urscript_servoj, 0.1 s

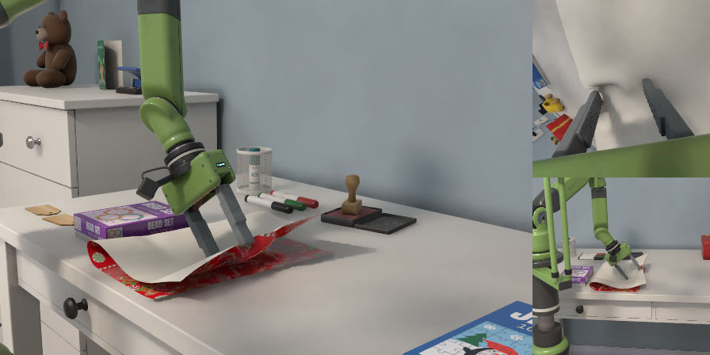R joints -13 56 123 -142 40 79, 426 -3 28, 47 -32 -82, -68 46 -57, 61. Camera 549 -886 306, -8 98 -19, 100 8 0
servoj([-0.2262, 0.9806, 2.1400, -2.4776, 0.6901, 1.3718])
rq_move(106)

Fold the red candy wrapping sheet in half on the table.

servoj([-0.1955, 0.9764, 2.1037, -2.4193, 0.5816, 1.3334])
rq_move(103)
